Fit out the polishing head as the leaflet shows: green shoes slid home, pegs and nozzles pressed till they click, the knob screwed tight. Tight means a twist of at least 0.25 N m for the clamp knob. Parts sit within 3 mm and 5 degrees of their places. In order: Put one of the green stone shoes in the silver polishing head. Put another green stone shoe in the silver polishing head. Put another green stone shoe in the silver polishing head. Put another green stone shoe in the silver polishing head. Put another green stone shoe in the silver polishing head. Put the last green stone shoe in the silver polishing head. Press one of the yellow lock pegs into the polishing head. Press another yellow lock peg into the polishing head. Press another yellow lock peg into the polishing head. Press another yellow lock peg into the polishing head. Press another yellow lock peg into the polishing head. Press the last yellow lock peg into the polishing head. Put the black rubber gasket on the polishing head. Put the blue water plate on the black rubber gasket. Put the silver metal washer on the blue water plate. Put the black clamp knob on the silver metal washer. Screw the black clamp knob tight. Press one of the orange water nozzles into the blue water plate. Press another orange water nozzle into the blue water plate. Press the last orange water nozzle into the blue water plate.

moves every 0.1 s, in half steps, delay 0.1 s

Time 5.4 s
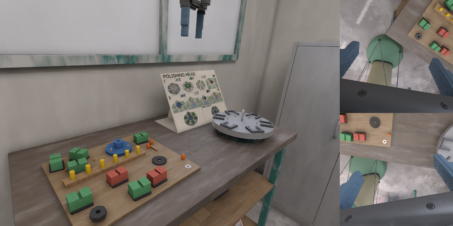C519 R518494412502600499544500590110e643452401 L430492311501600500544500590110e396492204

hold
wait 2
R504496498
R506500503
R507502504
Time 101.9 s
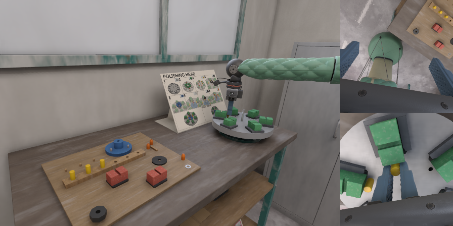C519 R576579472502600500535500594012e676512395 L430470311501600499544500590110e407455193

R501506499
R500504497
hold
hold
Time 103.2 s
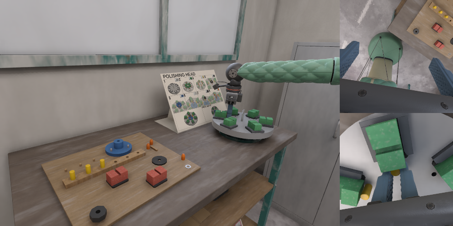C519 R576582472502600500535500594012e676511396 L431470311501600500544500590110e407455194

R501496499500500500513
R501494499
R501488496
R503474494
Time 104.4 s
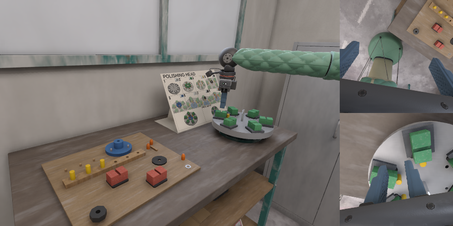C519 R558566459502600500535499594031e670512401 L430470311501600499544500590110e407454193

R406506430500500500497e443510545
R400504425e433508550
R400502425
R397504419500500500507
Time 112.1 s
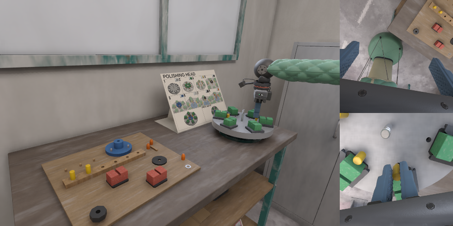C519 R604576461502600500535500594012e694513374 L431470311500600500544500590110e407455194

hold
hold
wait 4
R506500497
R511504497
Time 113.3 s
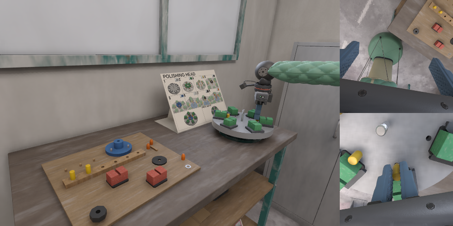C519 R605579461502600499535500594012e695513373 L431470311500600500544500590110e407455194

R500504497
hold
R501500499
hold
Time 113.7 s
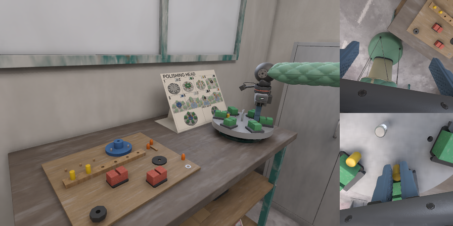C519 R605580461502600500535500594012e695513373 L431470311501600500544500590110e407455194

hold
R501504499
R501510499
R501514499
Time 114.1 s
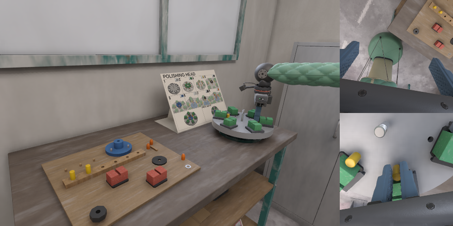C519 R605581461502600500535500594012e695513374 L431470311501600500544500590110e407455194

R501518499
Re495512509
hold
hold
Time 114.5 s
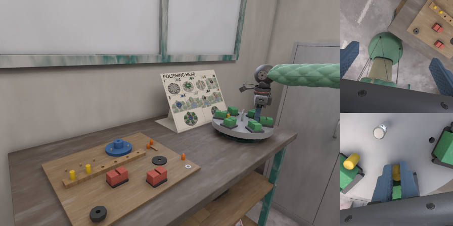C519 R605582461502600500535500594012e694514374 L430470311501600500544500590110e407455194

hold
R501504499500500500515
R500498500500500500513
R500496500
R500494500
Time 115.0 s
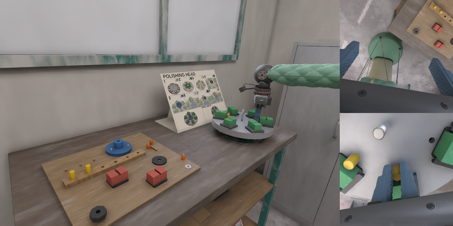C519 R605582462502600499535500594024e694514374 L431470311501600499544500590110e407455194

R501478496
R500458494
R496434493
R487418488e495500509
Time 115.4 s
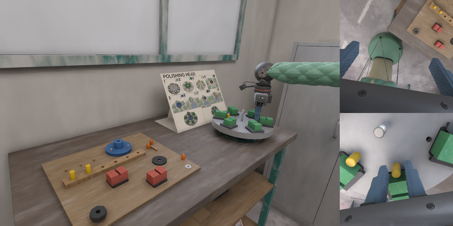C519 R605576461502600499535500594025e695512373 L431470311500600500544500590110e407455193

R461436474
R435466461500502500506
R412486447500506500500
R396498438500508500500e466502548
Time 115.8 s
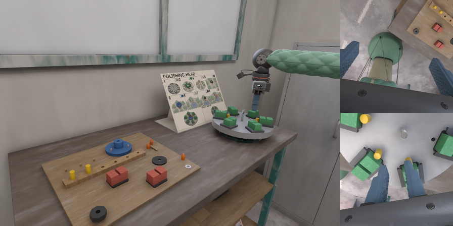C519 R594565455502600500536499593027e692512378 L431470311501600500544500590110e407455194

R391502435500510500496e454510558
R392502437500510500500e447502562
R392506437499510501500e440504567
R391504438499512501507e435500568
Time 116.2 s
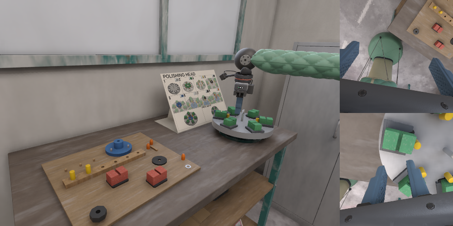C519 R570566442503600500543499590031e682513389 L430470311501600499544500590110e407455194

R395506439501512501500e430500568
R396508435500512500500e427506569
R395504434499512501500e417504570
R396506435499510501500e410504569
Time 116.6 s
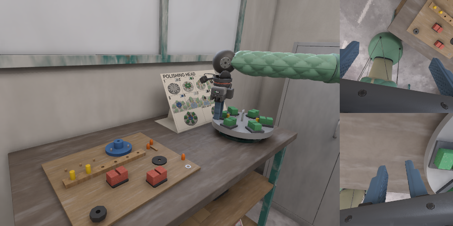C519 R546568428502600500551499586028e666514404 L430470311501600499544500590110e407455194

R395508436501510501500
R391508435501512501500
R391506435499512501500
R391508435499510501500
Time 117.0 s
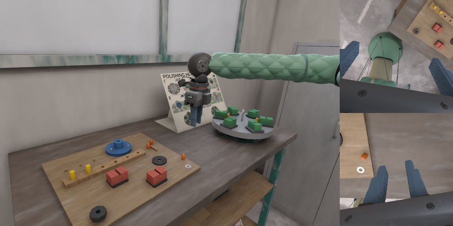C519 R522571414502600500559499581028e644514418 L430470311501600499544500590110e407455194

R392506437499510501500
R394504438500512500500
R399502441500512500500e371508540
R396502438500510503500e367504533
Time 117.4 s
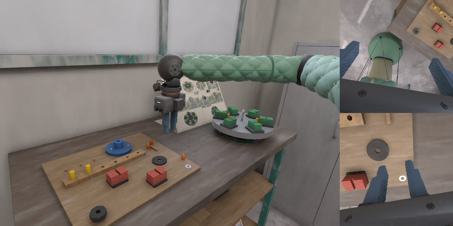C519 R498573401503600499565499576028e617517428 L430470311501600499544500590110e407454194

R395506436501510501500e366506528
R392508437501512501500
R391506438500512500500
R394506438499510501500
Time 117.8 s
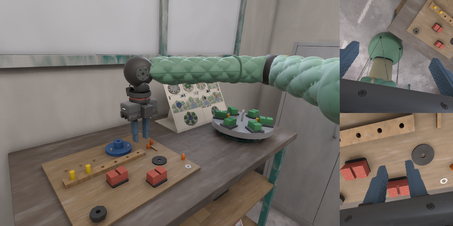C519 R473575388502600499572499570028e587518433 L430470311501600499544500590110e408454194

R396506438500510503500e368508497
R399508441501508501500
R411522449
R434538462499502501500
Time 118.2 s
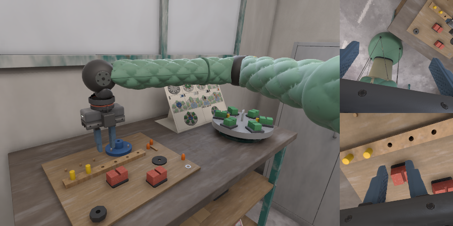C519 R450577375502600499576499565028e561520431 L430470311501600499544500590110e408455194

R464540477499502501500
R490532490
R500516497
hold
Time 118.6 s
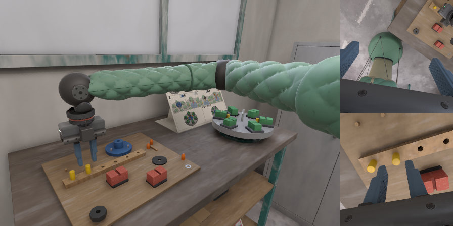C519 R443586371502600499577499564028e555524430 L431470311501600499544500590110e408454194

hold
hold
R501510499
R503522500
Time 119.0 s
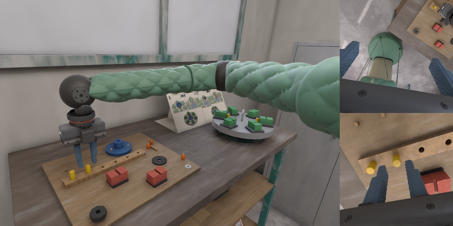C519 R443586371502600499577500564028e555524430 L430470311501600500544500590110e408455194

R501526499
R500524497501500501478
R500514497
R503504497500500500500
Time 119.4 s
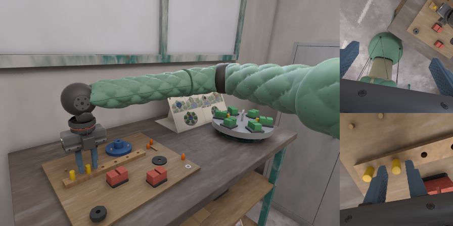C519 R443593371501600499577500564022e555527430 L431470311501600499544500590110e408455194

hold
R500494497e489496497
R501478499
R507460501
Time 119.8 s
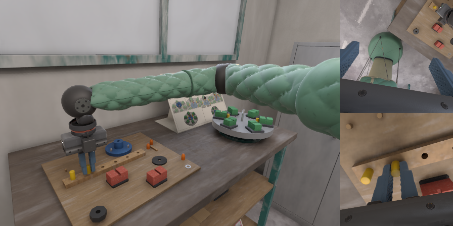C519 R443592371501600499577500564012e555525430 L431470311500600500544500590110e408454194

R522444512
R540432527500502500500
R571442550500504500500
R592466565500506500500e602482511
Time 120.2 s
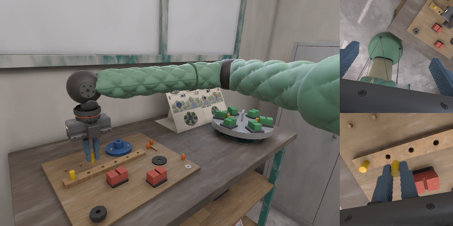C519 R450580376501600499577500563012e567521432 L430470311501600500544500590110e408454194

R604474573500510500500
R607474573501512499500
R602478572500512497500
R597480572500512497500
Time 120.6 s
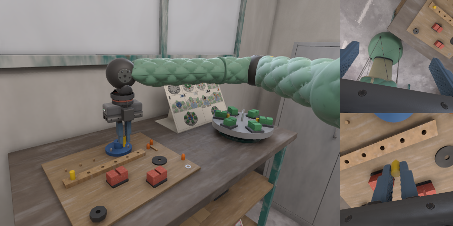C519 R473575393501600499582500557012e596518432 L431470311500600500544500590110e408454194

R595480571501512499500
R600478575500512500500
R603476575500512500500
R601478574501512499500
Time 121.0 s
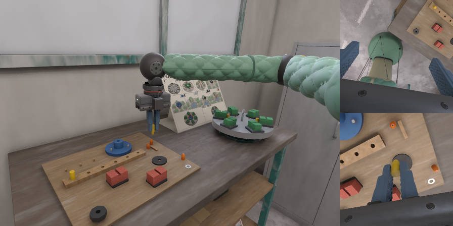C519 R494571410501600498587500549012e623516427 L430470311501600500544500590110e408455194

R601478574501512499500
R602478572500512500500
R604480571500512500500
R605480575501512499500e581500458 Le499502513
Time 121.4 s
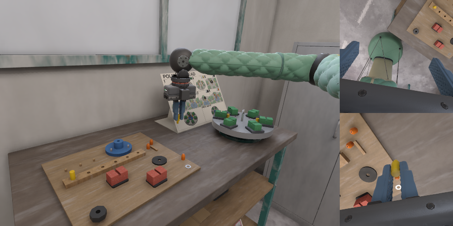C519 R517567426501600498591500541012e646514417 L431470311501600500544500590110e407455194

R601480576501512499500
R597478578501512499500
R598478576501512499500
R600478572500512500500e549502466
